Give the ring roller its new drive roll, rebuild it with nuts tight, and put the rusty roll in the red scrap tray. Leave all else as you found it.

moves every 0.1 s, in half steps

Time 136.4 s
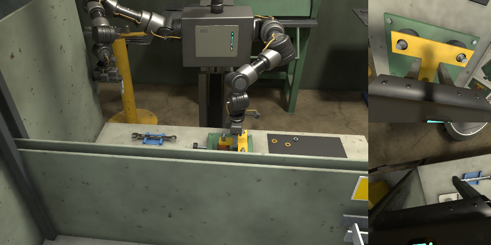C537 R399704588500600500600500493110e385610643 L545732520500600500486500401040e591640555

L500464500
L500446500
L501438503
L503436503
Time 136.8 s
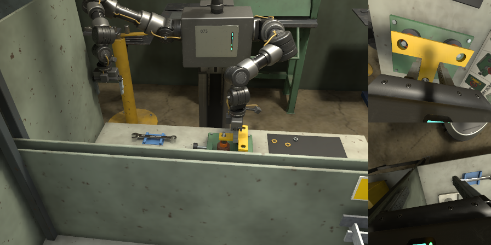C537 R399704588500600500600500493110e385610643 L545723520500600500487500401040e592634555

L505440503
L516438499e510454511
L534438498e526442516
L573452499e559446516
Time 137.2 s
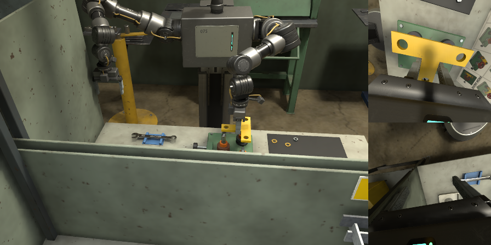C537 R399705588500600500600500493110e385610643 L548712519500600500486500401040e595625558

L607470501e591466513
L629484502e608480515
L634490501e608488519
L635496503e604492524
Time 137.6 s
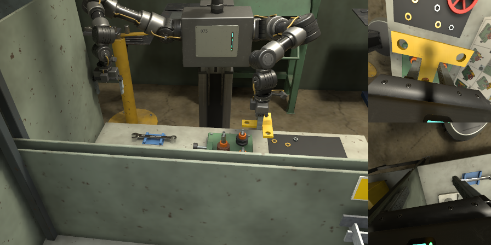C537 R399704588500600500600500493110e385610643 L572708519500600500486500401040e615620561

L634498505e601494529
L633498504e593498532
L633500502
L631510503
